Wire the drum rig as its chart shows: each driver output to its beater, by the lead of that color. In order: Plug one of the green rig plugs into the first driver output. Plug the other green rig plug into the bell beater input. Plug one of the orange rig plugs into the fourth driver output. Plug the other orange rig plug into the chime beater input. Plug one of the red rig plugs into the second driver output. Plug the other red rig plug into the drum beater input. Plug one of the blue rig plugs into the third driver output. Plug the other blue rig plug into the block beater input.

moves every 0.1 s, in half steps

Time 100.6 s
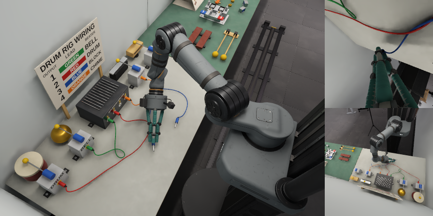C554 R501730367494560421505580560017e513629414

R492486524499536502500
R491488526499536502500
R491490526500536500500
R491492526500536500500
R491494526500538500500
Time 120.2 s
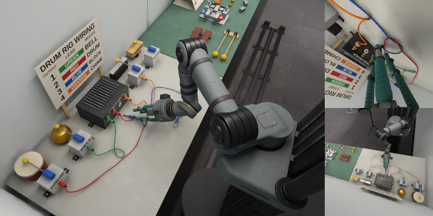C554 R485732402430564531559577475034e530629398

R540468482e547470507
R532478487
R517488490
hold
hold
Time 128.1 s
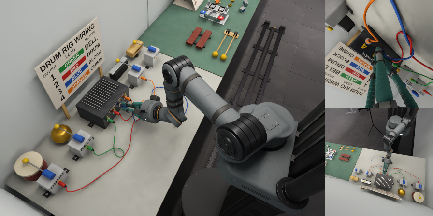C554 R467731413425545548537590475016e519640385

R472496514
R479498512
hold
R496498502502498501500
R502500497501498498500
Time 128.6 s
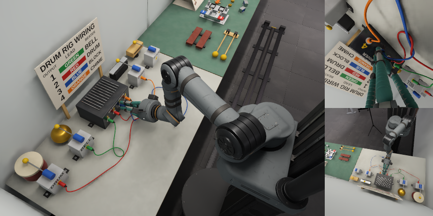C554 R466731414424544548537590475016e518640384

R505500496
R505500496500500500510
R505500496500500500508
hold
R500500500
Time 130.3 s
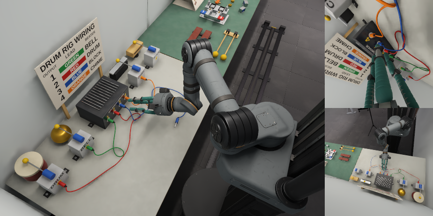C554 R479723410416546529543589484034e538632402

R553496499500460497500
R553500502498460496500
R554502505498460496500
R555502506498460496500
R555502506501460496500
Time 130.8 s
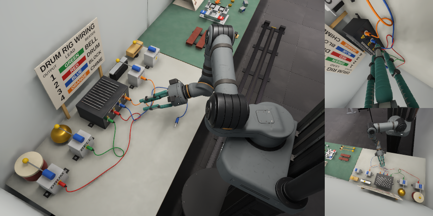C554 R492723411412548499548588500034e558628417

R554504505501460496500
R554506505501460496500
R552506506501462496500
R552504506501462496500
R551504505501462496500e508504533
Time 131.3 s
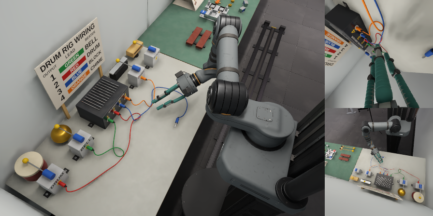C554 R506723412419550469547587518034e566627429

R551506505501462496500e503508527
R551506505501462496500
R551506505502462497500
R549508504501462498500
R549510504501462498500
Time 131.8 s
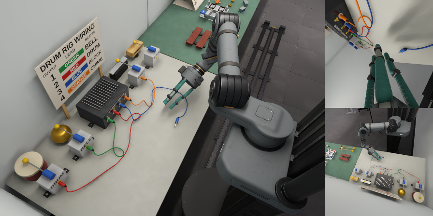C554 R520725414436552444539585534034e566630436

R548512506502462497500
R546514504502464497500
R546516504504464498500
R548518503504462498500
R543518502504464498500
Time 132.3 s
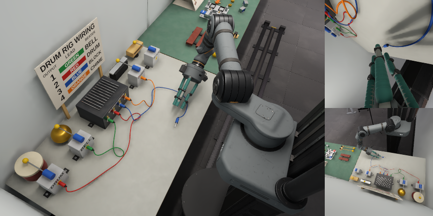C554 R533729415460555427526584548034e563636442

R536516502501470498500
R522510504501482498500
hold
hold
hold
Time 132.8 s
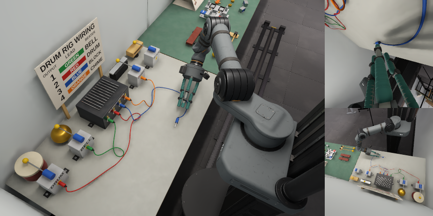C554 R539731415471556422520583552034e561639443

hold
R492508484500500500495e488504489
R482516467e482508484
R476522455500498500500e476510482
R478526456
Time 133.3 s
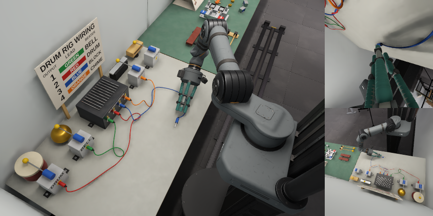C554 R535734410472556422519583552029e558640440

R482528464
R486526475500500500497
R494522488
R498516496
R500508500
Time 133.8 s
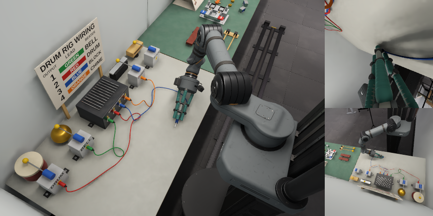C554 R532740404472555422519583552026e555644439

R500506500500500500474
hold
R497506500
R498502499503500500500
hold
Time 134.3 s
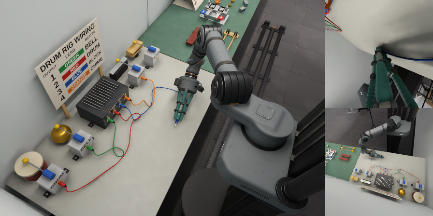C554 R533741404472556422519583552017e555645439

hold
hold
R500494500
R500484500
R500472500
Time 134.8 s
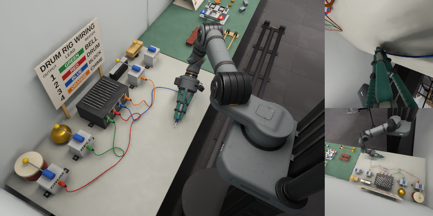C554 R533738404472557422519583553017e555643439

R500466500
R500476500
hold
hold
hold
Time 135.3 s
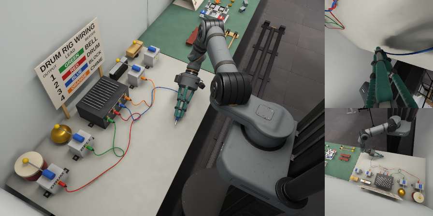C554 R533734404472556422519583553017e555638438

hold
hold
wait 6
R501482518500512500500
R501464538500524500500
R504462555499534502500
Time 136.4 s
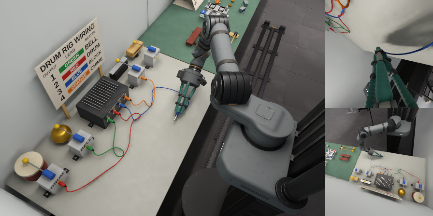C554 R533730409464557426525582551017e559635439

R502472561499536502500
R502482568499538502500e554496508
R502488568499538502500
R502494568499540502500
R503496570500540500500
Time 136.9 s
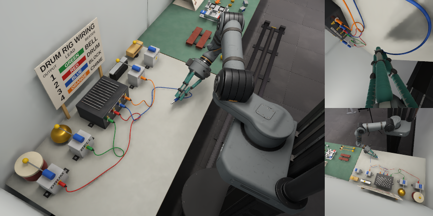C554 R533726427440556443541583538017e573632442

R503500570500540500500
R501502570500538500500
R501502570500538500500
R501502570502540501500
R503502570502540501500
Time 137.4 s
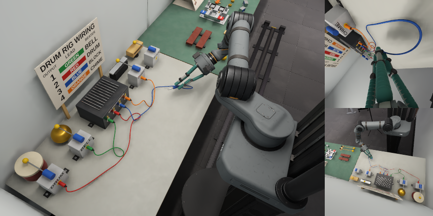C554 R533726446423556468552583521017e583633443

R503502570500540500500e520502487
R501502570500540500500
R499502569502538501500
R502500568502538501500
R503502570500538500500
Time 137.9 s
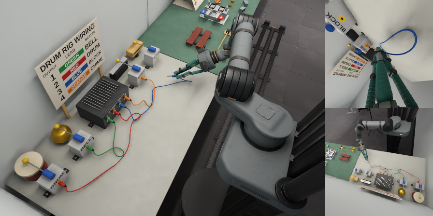C554 R534727465417555497555583502017e587633441

R499502569500538500500
R496504569501540498500
R493506570501540498500
R487506568500540500500
R480510565502540501500e462514484
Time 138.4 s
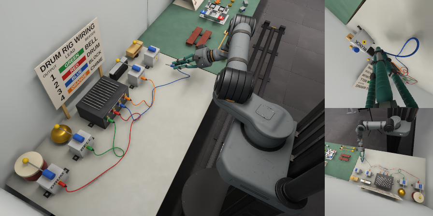C554 R532728484421556526553583481017e584634439

R473516557503536500500e453516480
R466518542501524498500e454516488
R467516528500514500500
R479510515
R492502504
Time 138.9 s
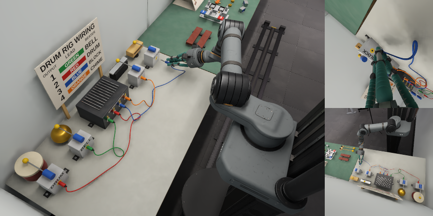C554 R525732492427556539549583473017e574638437

hold
hold
hold
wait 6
R496500499
R489500502
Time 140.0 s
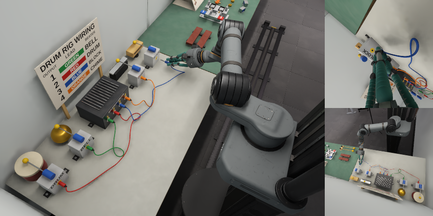C554 R524732492426556539549583474017e574638437

R476500509
R465500517
R468500516
R478500513
R482498511
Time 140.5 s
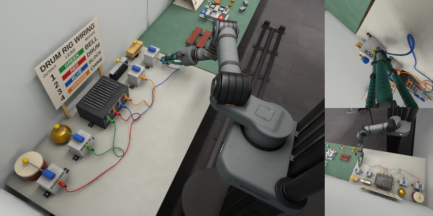C554 R517732495426556538549583474017e569639438

R481498509
R481500509502502501500
R477498511
R476498512502500504500
R476496509
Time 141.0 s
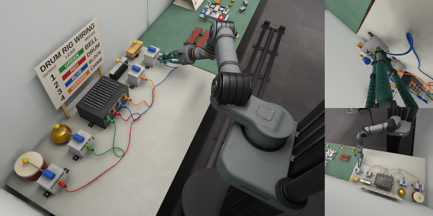C554 R514732497427555539548583473017e566640439

R472498511
R468498513
R469498512
hold
R493498500502498501500
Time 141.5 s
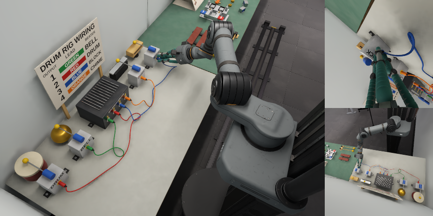C554 R511732499426555539548583473017e564640439

R504498495501498498500
R506498495
R506498495500498500510
R505498496500498500507
R502498497
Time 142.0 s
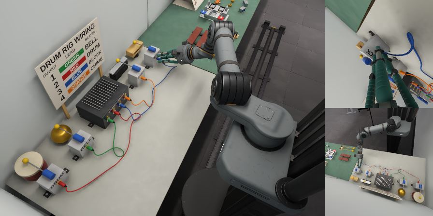C554 R512732498426555539549583474024e565640439

hold
hold
hold
hold
hold
hold
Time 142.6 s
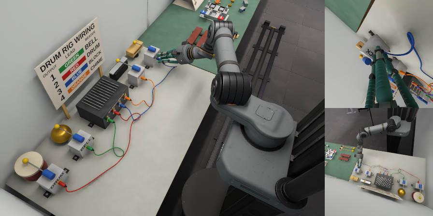C554 R512732498426555539549583474024e565640439

R507502498498502499500
R514502495498502496500
R516502495e503494492
R515502493500500497488
hold
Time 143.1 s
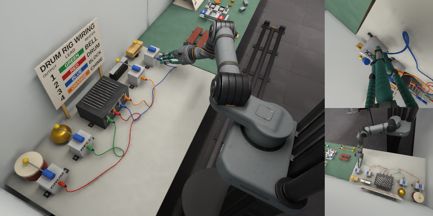C554 R515732497428557539551582473021e566639438

R503502500
R499500502
R498498503
R492498507
R484496511
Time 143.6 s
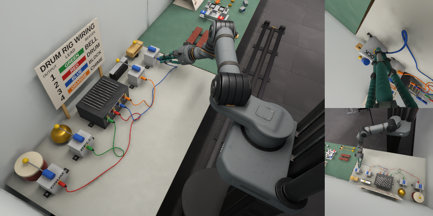C554 R514732497428558539551582472012e565639438

R482496511
R479496512
R478498513
R482498511
R492498504
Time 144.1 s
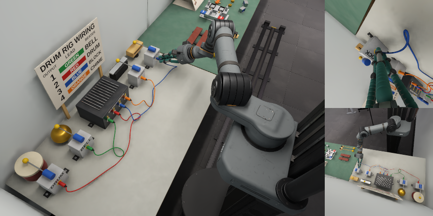C554 R514732498429559539551581471013e564639438

R500498500503498502511
R503498500
R503498500
R503498500
hold
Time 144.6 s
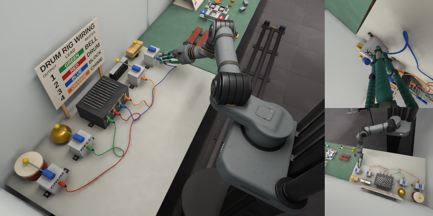C554 R514732497428557539551582473024e565639438

hold
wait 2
R513482492500500500510
R526462485500500500540
R545448476500500500540
R557446467500500500540e538444476
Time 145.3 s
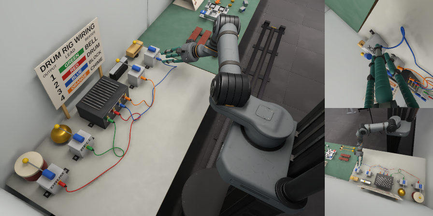C554 R519725495428557539551582473040e569631437

R563442465500500500540
R561438465497498500540
R555442469
R549448474
R538458479
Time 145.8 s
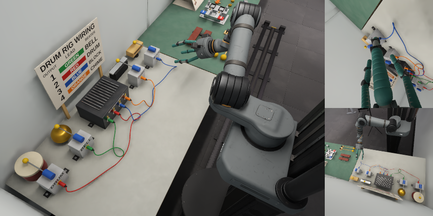C554 R535710486428558539551582472085e580615430

R527468483500498500500
R514484491
R504496498
hold
hold
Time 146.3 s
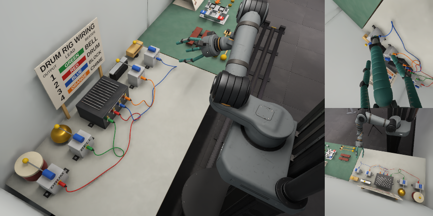C554 R539705484428558539551582473089e582611428

hold
hold
hold
hold
hold
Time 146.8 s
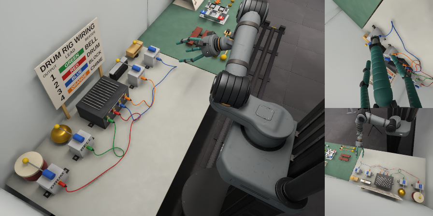C554 R539705484428558539551582473089e582611428

hold
hold
hold
hold
hold
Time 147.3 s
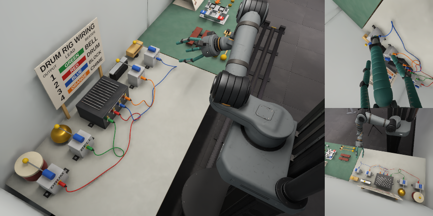C554 R539705484428558539551582473089e582611428

done
